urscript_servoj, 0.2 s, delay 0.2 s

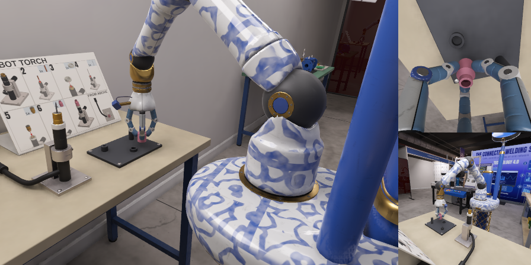R joints 13 47 -10 90 11 44 22, 548 -180 57, 1 0 -100, 64 -77 0, 24, tips 0 -18 146, 18 10 146, -19 11 147. Torso joints 531. Camera -16 543 450, 40 -83 -38, -88 -46 7
servoj([0.2313, 0.8169, -0.1801, 1.5697, 0.1965, 0.7675, 0.3849])
rq_move(212)
set_thumb([0.000, -0.018, 0.146])
set_index([0.018, 0.010, 0.146])
set_middle([-0.019, 0.011, 0.147])
set_torso([0.531])

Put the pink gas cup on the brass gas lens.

servoj([0.1258, 0.6789, -0.1606, 1.5953, 0.1309, 0.8755, 0.3662])
rq_move(238)
set_thumb([0.000, -0.011, 0.144])
set_index([0.010, 0.005, 0.143])
set_middle([-0.009, 0.005, 0.143])
